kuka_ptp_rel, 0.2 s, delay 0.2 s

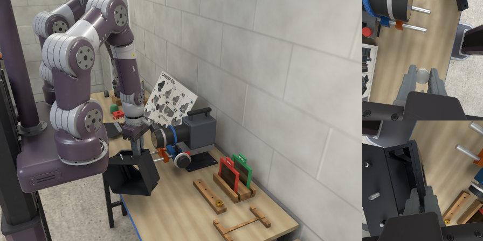R joints -35 3 48 119 0 7 -92, 260 -47 219, 4 3 -100, 79 61 5, 12. L joints 25 2 53 104 34 34 -144, 321 234 243, 1 -34 -94, -100 -2 0, 23. Torso joints 847. Base. Camera -12 -923 823, 40 79 -47, 89 -45 1

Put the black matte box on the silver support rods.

R: PTP_REL {A1 -1.38, A2 -6.59, A3 11.54, A4 -10.27, A5 11.36, A6 2.63, A7 -1.32}
R: GRIP(0.0)
L: PTP_REL {A1 -0.14, A2 -0.34, A3 0.07, A4 0.32, A5 0.12, A6 -0.15, A7 0.00}
L: GRIP(15.4)
